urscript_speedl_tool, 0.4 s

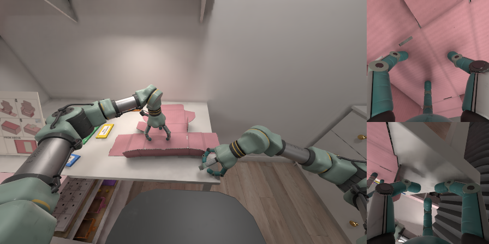R 87 494 266, -67 75 -2, 3 0 -100, 31, tips 0 -24 132, 20 12 132, -21 12 133. L -132 502 460, 0 100 -1, -3 1 100, 90, tips 0 53 146, 46 -26 147, -46 -26 147. Base. Camera 519, 0 66 75, 100 0 0

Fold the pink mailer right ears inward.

speedl(in_tool([-0.027, -0.113, 0.025, 0.00, 0.15, 0.00]), a=5) # right
rq_move(198) # right
set_thumb([0.000, 0.000, 0.000]) # right
set_index([0.000, 0.000, 0.000]) # right
set_middle([0.000, 0.000, 0.000]) # right
speedl(in_tool([0.000, 0.000, 0.000, 0.00, 0.00, 0.00]), a=5) # left
rq_move(93) # left
set_thumb([0.000, 0.000, 0.000]) # left
set_index([0.000, 0.000, 0.000]) # left
set_middle([0.000, 0.000, 0.000]) # left
set_base([0.000, 0.000, 0.000])
